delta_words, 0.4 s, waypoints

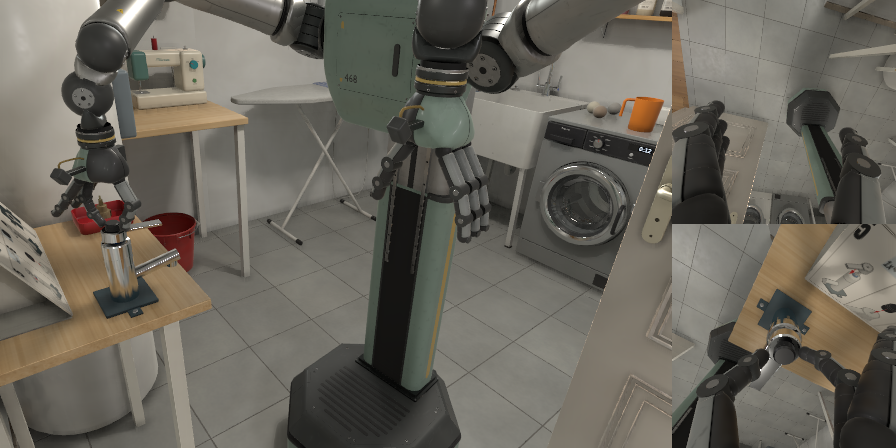R -402 396 781, 0 100 0, -96 0 27, 33, tips 0 -27 145, 23 102 130, 0 24 146, -23 101 131. L 126 241 556, 0 100 0, -73 0 69, 126, tips 0 76 145, 23 -74 147, 0 -74 147, -23 -74 147. Base. Camera 573, 2 44 90, 100 -5 0

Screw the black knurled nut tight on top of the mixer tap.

R down 1 close 6t500504500i500501499m500496500r500502498 L right 0 B500500500
